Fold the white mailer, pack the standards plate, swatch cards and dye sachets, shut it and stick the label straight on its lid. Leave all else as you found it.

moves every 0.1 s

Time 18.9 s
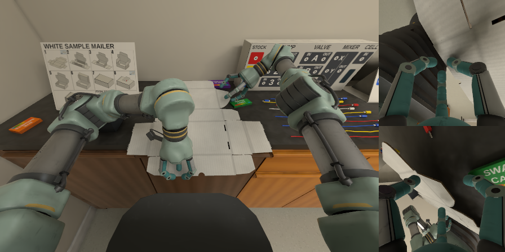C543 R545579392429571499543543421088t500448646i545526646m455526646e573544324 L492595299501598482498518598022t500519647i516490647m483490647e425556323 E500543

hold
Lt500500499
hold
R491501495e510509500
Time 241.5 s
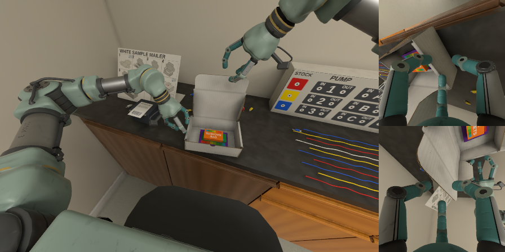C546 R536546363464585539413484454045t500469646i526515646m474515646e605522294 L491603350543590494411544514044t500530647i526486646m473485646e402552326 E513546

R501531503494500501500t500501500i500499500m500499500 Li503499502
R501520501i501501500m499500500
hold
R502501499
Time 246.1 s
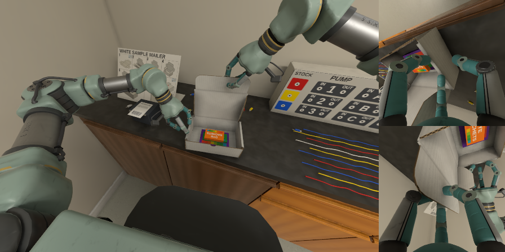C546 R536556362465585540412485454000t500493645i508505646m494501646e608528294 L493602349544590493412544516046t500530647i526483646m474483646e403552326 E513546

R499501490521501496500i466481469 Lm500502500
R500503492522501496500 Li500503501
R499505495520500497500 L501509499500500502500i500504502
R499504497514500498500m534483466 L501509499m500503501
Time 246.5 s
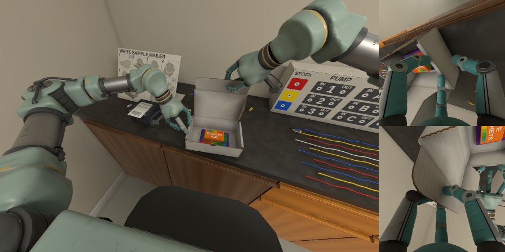C546 R536557360468575558412499453000t500493645i508505646m494501646e614530290 L493602349544590493412544516045t500530647i526483646m474483646e403552326 E513546

Li500504502
R499501501503500500500 Li501505502
hold
hold
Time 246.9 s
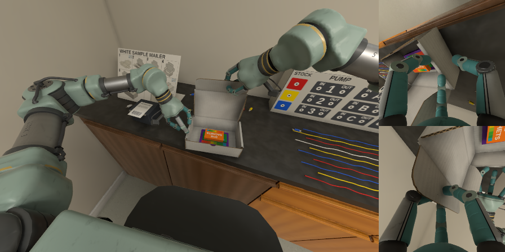C546 R536557360469570564412504453000t500493645i508505646m494501646e615532290 L493602349544590493412544516045t500530647i526484646m474484647e403552327 E513546

Lm500503500
R500502501501500500500
R500508501507501498500 Li501505502
R501515502513501497500i466481470
R501521504516501497500 Li501506501m499503500
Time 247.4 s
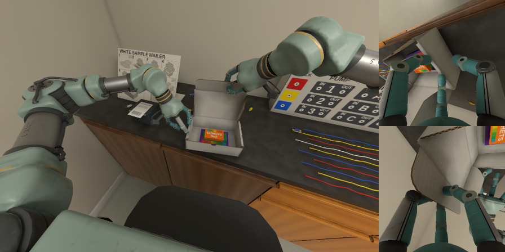C546 R536558360470567567412507454000t500493645i508505646m494501646e616533289 L493602349544590493412544516044t500530647i526484647m474485646e403552327 E513546

R501525507513501498500
R501528509510501498500i467480471m533483467
R501528510507501498500
R500522506i464480466 Li503504502m500502501
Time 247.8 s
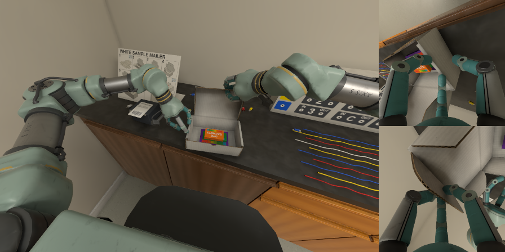C546 R536563363472553580412519457000t500494645i509504647m495502645e618540290 L493602349544590493412544516043t500530647i525486646m474486646e403552327 E513546

R500517503
Ri462480464 Lm499501501
Rt500526481 Li503503502
hold
hold
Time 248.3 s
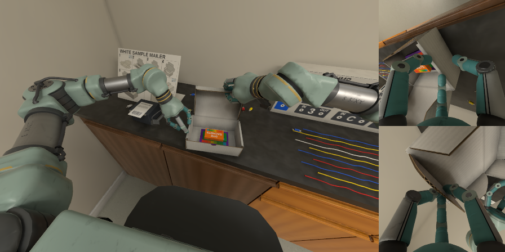C546 R537564364472551582412520457000t500494645i510504647m496502645e618542290 L493602349544590493412544516043t500530647i525485647m474485646e403552327 E513546

R500517499
R500521498 Li504503502
R500522497 Lm498501501
R500517498i462480464m531482468
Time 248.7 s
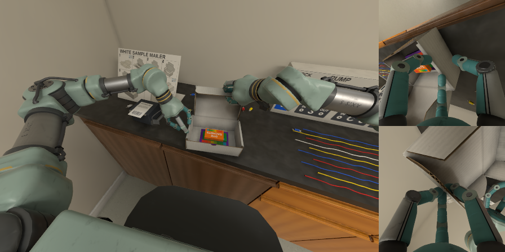C546 R537566364472550582412521458000t500494644i513505649m497503645e618543290 L493602349544590493412544516043t500530647i525485647m474485646e403552327 E513546

R499504501489499501500t500518488i468484474m523486479
R498491503483498502500t500504497i484493489m506495494
R498481503478498504500t500485502i504505497m486507501 Li505503502m498500501
R498476499478499504500t500492503i500503498m492504502
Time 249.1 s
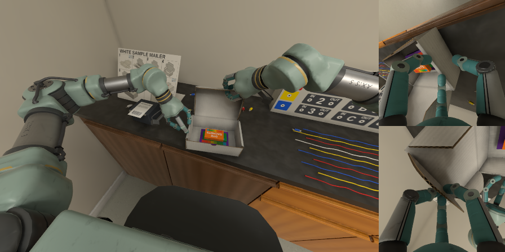C546 R536562364470563572412511453007t500488644i512506645m491505644e617539290 L493602349544590493412544516044t500530647i526485647m475485646e403552327 E513546

R497471491480499504500t500483503i509508500m487508502
R498466484484499503500t500492502i506504501m493504502 Li504503501m497501501
R500464487485500503500t500488500i511506501m488507501 Lm496501501
R503466498485500502500t500498499i503502500m496502500
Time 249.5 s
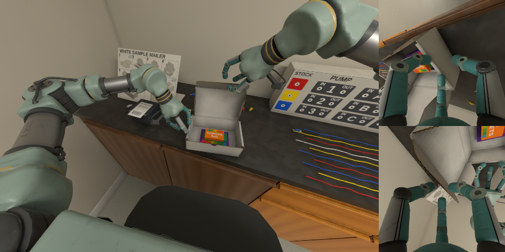C546 R535551359467575558412498452033t500474647i521512647m480512647e614529290 L493602349544590493412544516044t500530647i526485646m475485646e403552327 E513546

R507471517483500503500t500492500i509505500m491505500
R509477531481500503500t500498500i503502500m496502500 Lm496501502
R511487537480500504500t500489500i510505500m490506500
R510496535480500503500t500490500i509505500m491505500 Li504503502
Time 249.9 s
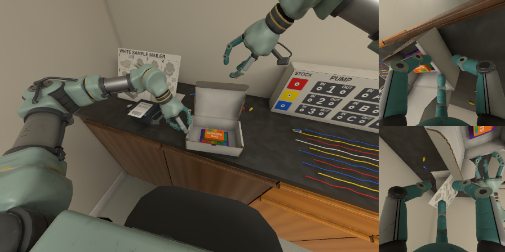C546 R538545369464585539413484454049t500467647i528516647m472516647e604521295 L493602349544590493412544516044t500530647i526485646m475484646e403552326 E513546

R509505530480500503500 Lm495501502
R507510525481500503500 Li504504502
R505509515487501503500 Lm494502502
R503504507
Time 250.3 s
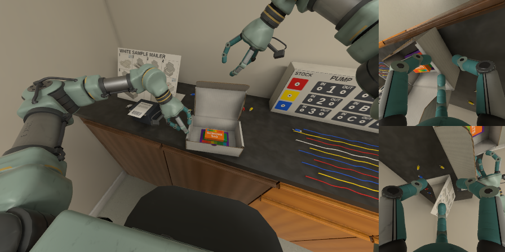C546 R540548376461590520414472458062t500461647i534519647m467519647e588519302 L493602349544590493412544516044t500530647i526485646m475484646e404552326 E513546

hold
Li504504502
Lm494502502
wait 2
R501501500 Li505503502
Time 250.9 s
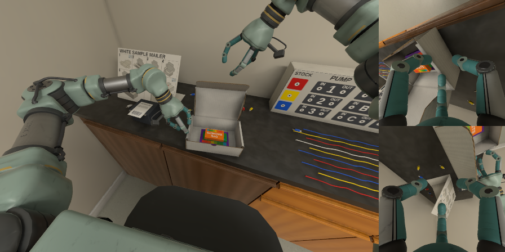C546 R540547377461590521413472459062t500461647i534519647m467519647e587519303 L493602349544590493412544516044t500530647i526485647m474485647e403552326 E513546

R501502500 Lm494501501
hold
hold
Li505503502
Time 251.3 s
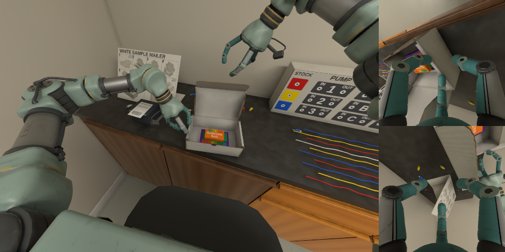C546 R540548377461590521413472459062t500461647i534519647m467519647e587520303 L493602349544590493412544516044t500530647i526485647m474485646e403552326 E513546

Lm494501502
Li506503502
R501499497504500499500
R500498494511500498500
R500497490517500497500
R500496488520500497500 Li506503502
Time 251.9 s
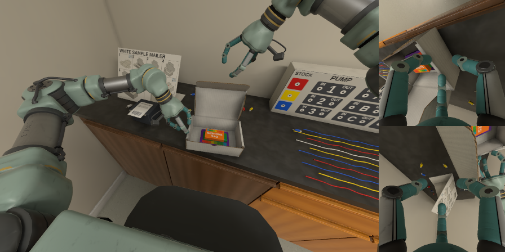C546 R540548376462589527413476457062t500461647i534519647m467519647e594521300 L493602349544590493412544516044t500530647i526485647m474485647e404552326 E513546

R500496488520500497500
R499496489520500497500
R498498489520499497500 Lm494500502
R498500489521499497500 Li506502502
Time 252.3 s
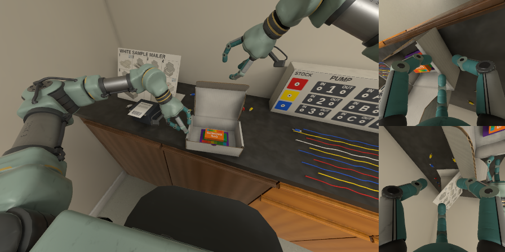C546 R539546373466579551412493453062t500461647i534520647m467519647e605524294 L493602349544590493412544516044t500530647i526485647m474485647e403552326 E513546

R498505487520500497500
R498509485518500497500e521511487
R498514483513500498500
R499518484 Lm494499502
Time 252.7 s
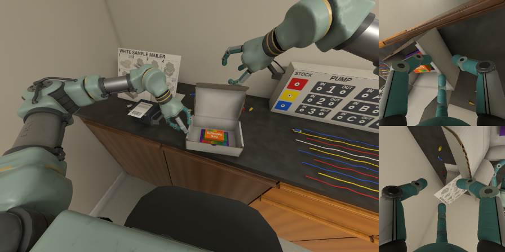C546 R538548369469568566412506452061t500461647i533520646m467519647e613527290 L493602349544590493412544516044t500530647i526485647m474485647e403552326 E513546

R499520487499500500500
R499519492491500501500
R500518496484500503500 Li507502502
R501517499481500503500
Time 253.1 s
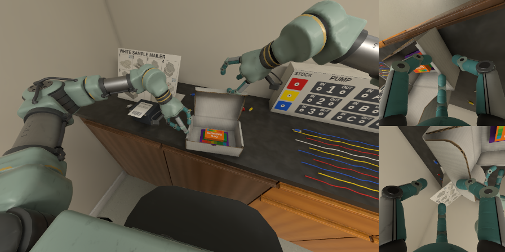C546 R538555365468571563412503452061t500461647i533520646m467519647e614530290 L493602349544590493412544516044t500530647i526485647m474485647e403552327 E513546

R501513499483500503500i502500501
Ri503500501
R501503499i504500501
Ri504500501
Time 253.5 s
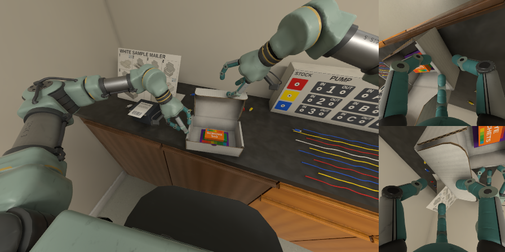C546 R538559364466579551412493453061t500461647i532520646m467519647e612530292 L493602349544590493412544516044t500530647i526485647m474485647e403552326 E513546

Ri505500501
hold
R500502500497500499500 Lm493499502
R500506499489501497500i505500501
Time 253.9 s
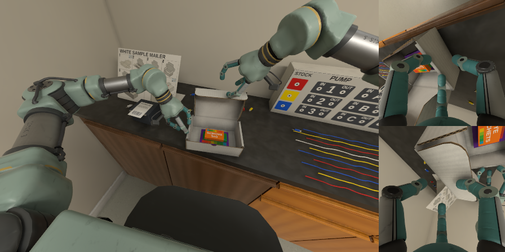C546 R538559364466580550412493453061t500461647i532520647m467519647e612530292 L493602349544590493412544516044t500530647i526485647m474485647e403552327 E513546

R499509498483502495500i506499501
R498511498479503494500
R497512496479503493500
R497514494479504491500i506499500 Lm493499501
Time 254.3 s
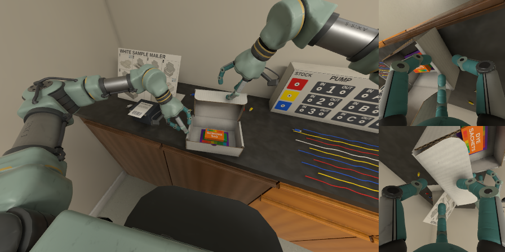C546 R537563363473591531410488457062t500461647i534520647m467519647e603525297 L493602349544590493412544516044t500530647i526485647m474485647e403552327 E513546

R496516488481503490500
R493518482484503488500
R492520477487502488500
R491521475491502489500i501498501 Li507503502
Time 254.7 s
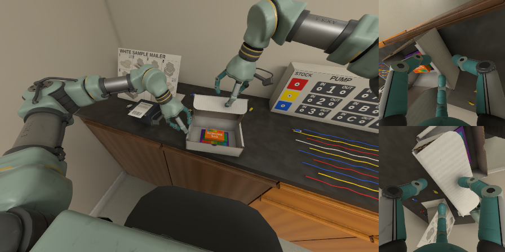C546 R535569357486598512408491463064t500461647i538520646m467519647e594521300 L493603349544590493412544516045t500530647i526484646m473485646e404552326 E513546

R492522474494501490500i500499501
R492524474497500491500i498500501 Lm494500502
R493525475500500492500t500499500i498501501m498501500
R494526477504500493500i498501500
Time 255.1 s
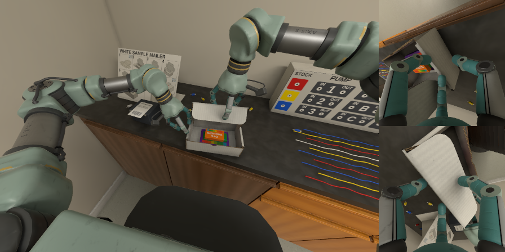C546 R532577348497600506407500464065t500461647i539519647m466519647e591521302 L493603349544590493412544516045t500530647i526485646m473485646e404552327 E513546

R496527478508501494500t500499500i497501500m499501500
R496529479512501496500t500499500i495501499
R497525482512500497500i493500499
R499516489t500502500i495500499m503501500
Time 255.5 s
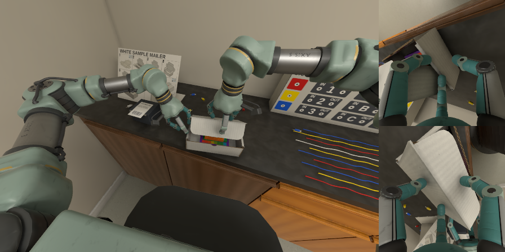C546 R530587341503598518407509465069t500459647i540522647m463519647e594524302 L493603349544590493412544516045t500530647i526485646m473485646e404552327 E513546

Rt500507498i491496498m509497498 Lm495500503
R501501500501500500500
hold
Li507503502m495499502
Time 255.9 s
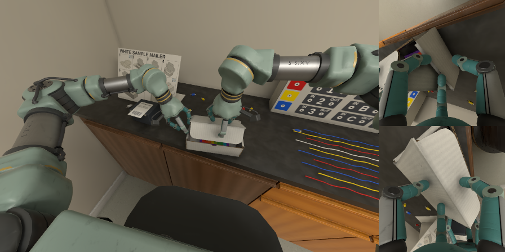C546 R530588340504598521407511465061t500466645i539522646m468516645e594525302 L493602349544590494412544516045t500530647i527485647m474485647e404552327 E513546

hold
R502502499503500500500t500500501i493497499m504500500
R501506496508500499500t500499501i495497500m502501501 Lm494499502
R501509494512500498500t500498501i496498500m501502501
R500510494512500498500i497498500m499502501
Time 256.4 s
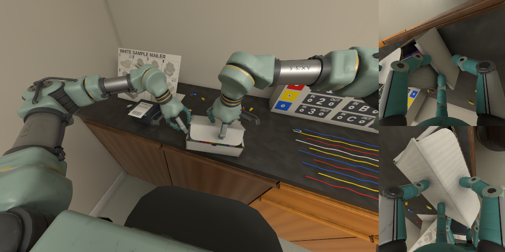C546 R530589339504597525407513466061t500465646i539522646m468516646e595525302 L493602349544590494412544516045t500530647i527485647m474485647e404552326 E513546

R500510495510501498500t500498500m499502500
R500511495509500498500t500497500i497498500m498502500 Li506503502
R500509495507500499500t500495500m497503500
Rt500496501m498504501
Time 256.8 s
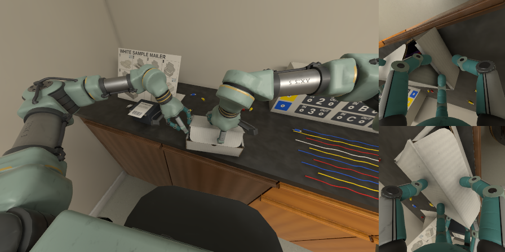C546 R529592337506592538407520468065t500461646i539522646m465516646e595526302 L493602349544590494412544516045t500530647i526485647m473485647e404552327 E513546

Rt500497501m499505501
Ri495499501m499506501 Lm495500501
Rt500498501i494499501
Rm500506501
R503504500i493499500m501506500
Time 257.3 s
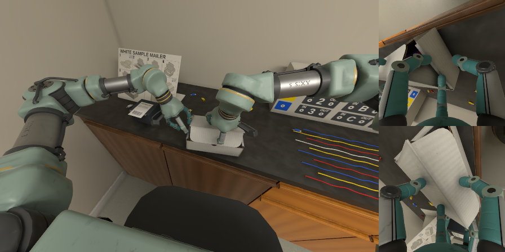C546 R529592337507592539407520468069t500459647i539521647m462519647e595525303 L493603349544590493412544516045t500530647i526485647m473485647e404552327 E513546

R502499501i493499500m502506500
R502496503i492499500m503506500
R501495505t500499500i492498500
R501496506501500500500t500504499i493497499m505499499 Lm496500502
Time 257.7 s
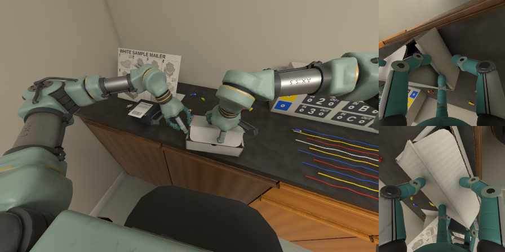C546 R529591338507592539407520469070t500458647i538522647m464522647e594525302 L493602349544590493412544516044t500530647i526485647m473485646e404552327 E513546

R502498506t500507498i491495498m508495498
R502499506t500501500i497498499m500498500 Lm496499502
Rt500497501i496499500 Li506502502
Rt500496501i496499500m498501501
